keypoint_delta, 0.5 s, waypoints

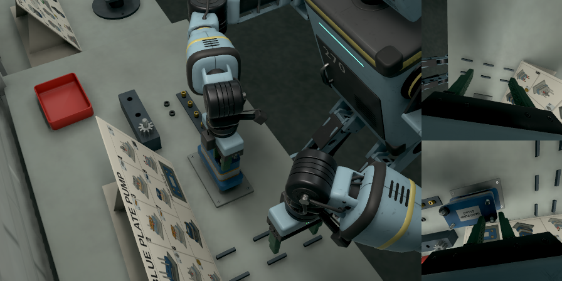R 16 854 605, 0 100 0, 44 0 -90, 30. L 152 795 378, 1 100 0, -89 0 -45, 78. Base. Camera 992, -1 79 61, 100 1 0

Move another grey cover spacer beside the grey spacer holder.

R500501500514500473487499527 L500500500
